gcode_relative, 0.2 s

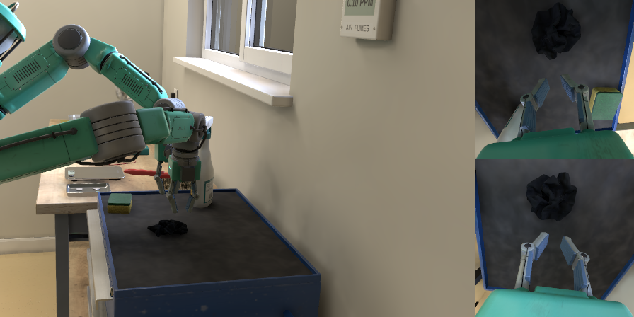R 568 -20 1049, 0 12 -99, 100 3 0, 24. L 558 125 1051, 0 -12 -99, -100 -6 0, 24. Base. Camera 300 -1352 1506, 29 93 -23, 96 -28 6

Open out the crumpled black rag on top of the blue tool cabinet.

T2 G91 G1 X2.1 Y-6.2 Z-1.5 A-0.2 B-0.2 C-0.7 S23.7
